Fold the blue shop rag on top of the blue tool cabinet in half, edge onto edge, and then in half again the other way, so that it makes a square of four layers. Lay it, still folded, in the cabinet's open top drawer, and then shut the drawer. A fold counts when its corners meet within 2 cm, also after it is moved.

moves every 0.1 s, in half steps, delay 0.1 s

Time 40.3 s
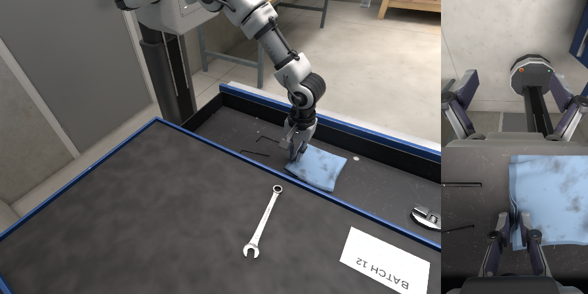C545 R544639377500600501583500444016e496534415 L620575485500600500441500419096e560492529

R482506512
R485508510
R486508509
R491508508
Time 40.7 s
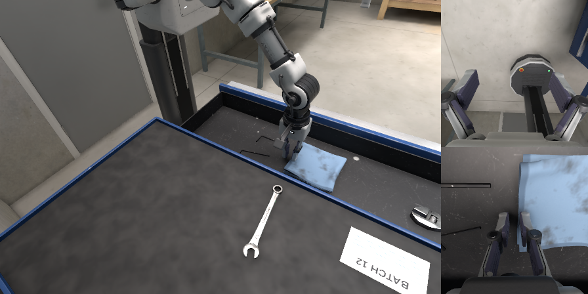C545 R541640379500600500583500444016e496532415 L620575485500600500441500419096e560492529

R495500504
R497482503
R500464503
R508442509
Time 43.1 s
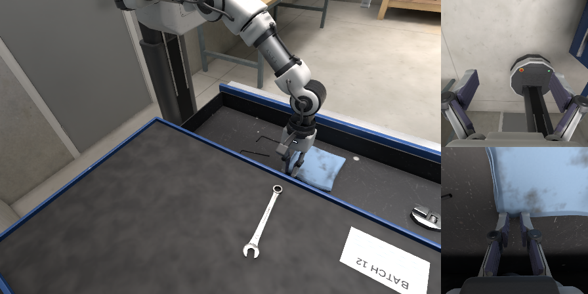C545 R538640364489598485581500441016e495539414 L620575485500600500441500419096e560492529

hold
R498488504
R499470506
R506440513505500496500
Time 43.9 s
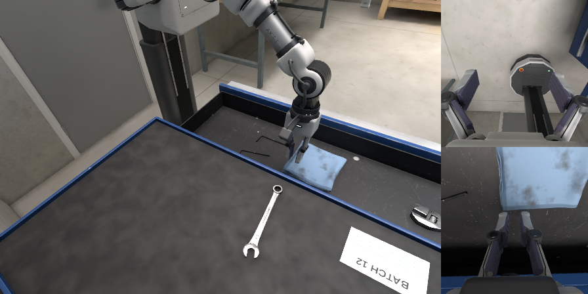C545 R542626368493599489581499441016e495527416 L620575485500600500441500419096e560492529

R567412588512500493496
R577428600514500491500
R580448607514500491493
R584474612514500491500
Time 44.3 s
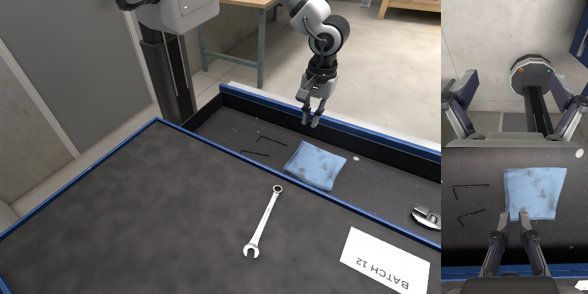C545 R554610384498600496581499441012e498515426 L621575485500600500441500419096e560492529

R585492614514500491493
R580506607514500491500
R574510600514500491500
R559510581512500490500
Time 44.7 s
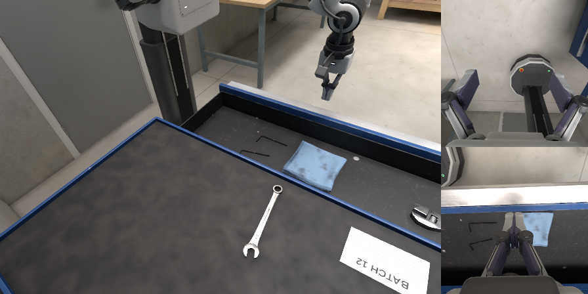C545 R571607406503600504581500441000e506517437 L621575485500600500441500419096e560492529

R542508561512500490500
R521502535
hold
hold
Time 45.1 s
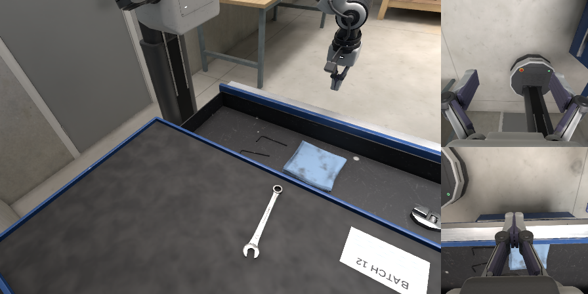C545 R580608418508599511581500441000e509522443 L621575485500600500441500419096e560492529

hold
hold
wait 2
R494500499
hold
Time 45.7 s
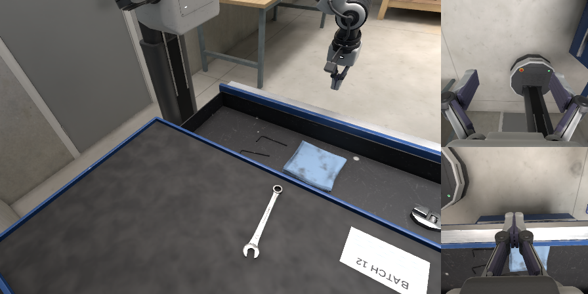C545 R580608418509599511581500441000e509522443 L621575485500600500441500419096e560492529

hold
hold
R498518501
R498542501
R497566500
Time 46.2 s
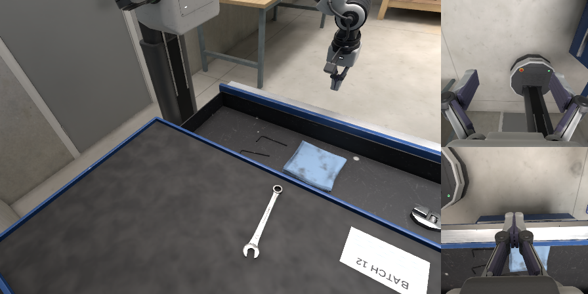C545 R580609418509599511581500441000e509523442 L621575485500600500441500419096e560492529

R496578495
R489578486
R479568478
R472540469
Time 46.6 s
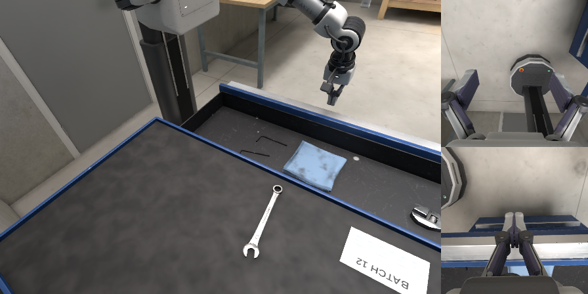C545 R580624417508599512581500441000e511534440 L621575485500600500441500419096e560492529

R469516466
R466498458
R459496453497500503500
R447496435
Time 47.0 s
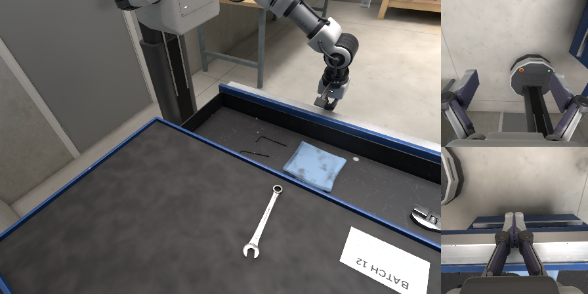C545 R575630411509599512581500441000e509536435 L621575486500600500441500419096e560492529

R439496423495500504500
R429496411 L493496498
R427496405495500504500
R424496402495500504500
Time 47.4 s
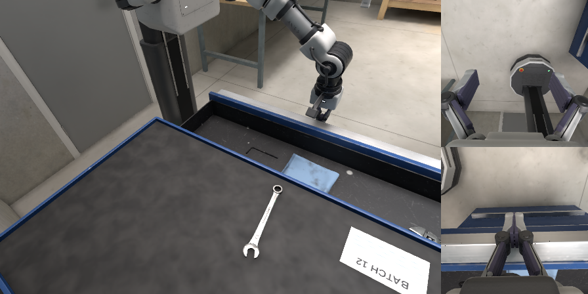C545 R565630397507599509581500441000e504533427 L621575485500600500441500420096e560492529

R426496403495500504500
R425496406494500502500 L497498500
R425498406494500502500
R425498406495500504500
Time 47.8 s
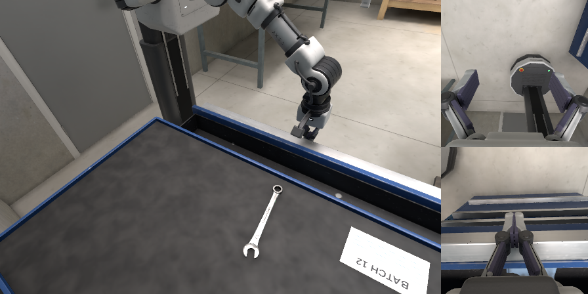C545 R552630378504600506581500441000e497532416 L621575485500600500441500419096e560492529

R427498408495500504500 L496498501
R433498415495500504500
R443498428495500504500
R458498449495500504500
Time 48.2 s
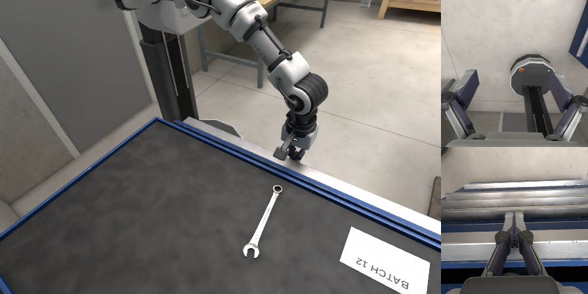C545 R538630360502600503581500441000e488535407 L621575485500600500441500419096e560492529

R473498470
R487498490496500501500
hold
hold
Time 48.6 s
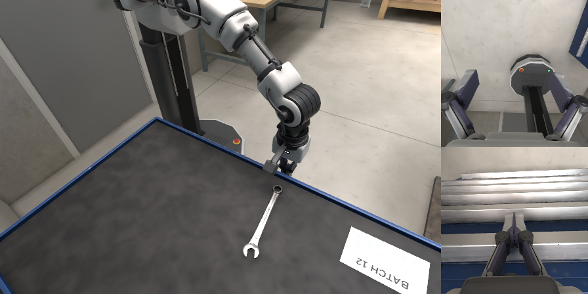C545 R532630352500600501581500441000e485538404 L620575485500600500441500420096e560492529

hold
hold
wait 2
R498496504
R499496506
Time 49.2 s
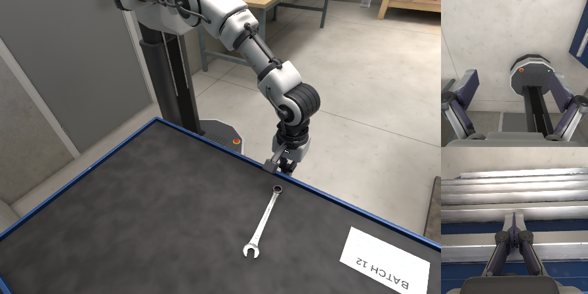C545 R532630352500600500581500441000e485537404 L620575485500600500441500419096e560492529

R499496506
R499496506
hold
hold
hold
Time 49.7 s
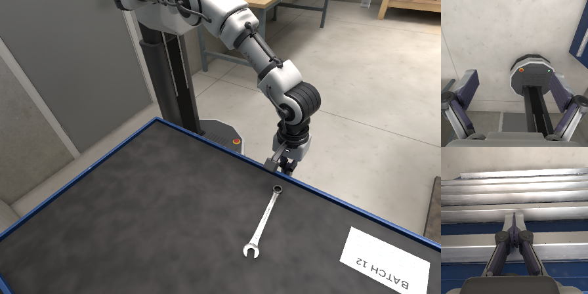C545 R533630352500600500581500441000e485537404 L620575485500600500441500419096e560492529

R512492521
R527484542
R539466556
R537448558500500500532
R531422547
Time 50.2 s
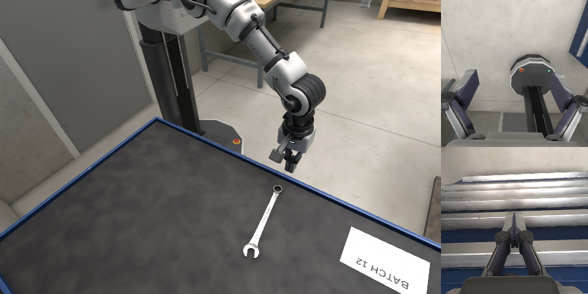C545 R537627358500600500581500441000e488533407 L620575485500600500441500419096e560492529

R522408536501500502540
R516404529501500502540
R512412524502500499540
R510426518502500499540
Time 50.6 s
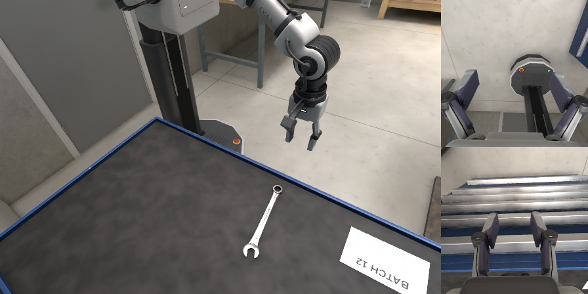C545 R542613365500600499581500441046e490519413 L620575485500600500441500419096e560492529

R507444512500500500519
R502470509501500502500
hold
hold
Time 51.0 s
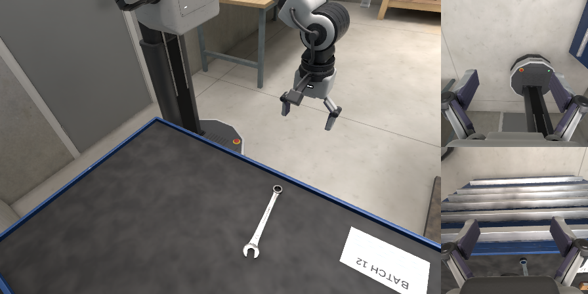C545 R544600369500600500581500441096e489512416 L620575485500600500441500419096e560492529

hold
hold
hold
R497498500
hold
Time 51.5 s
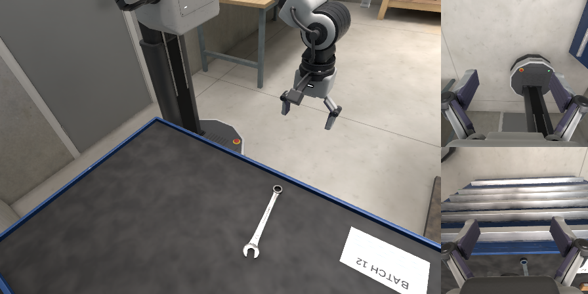C545 R544600369500600500581500441096e489512416 L620575485500600500441500419096e560492529

hold
R497500503
hold
hold
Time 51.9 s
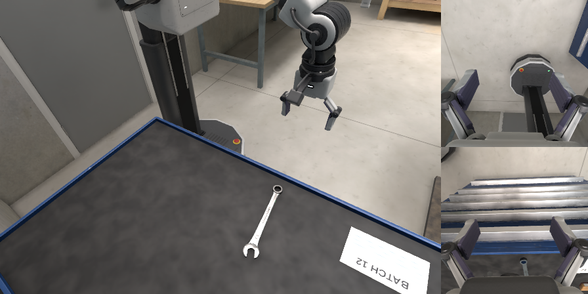C545 R544600368500600500581500441096e489512415 L620575485500600500441500419096e560492529

hold
hold
hold
hold
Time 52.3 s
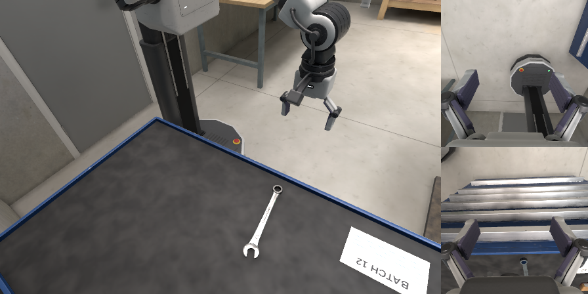C545 R544600368500600500581500441096e489512415 L620575485500600500441500419096e560492529

hold
hold
hold
hold
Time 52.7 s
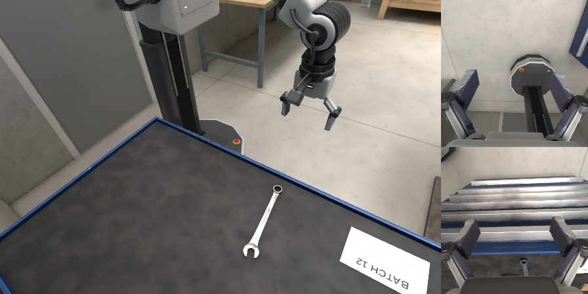C545 R544600368500600500581500441096e489512415 L620575485500600500441500419096e560492529

done
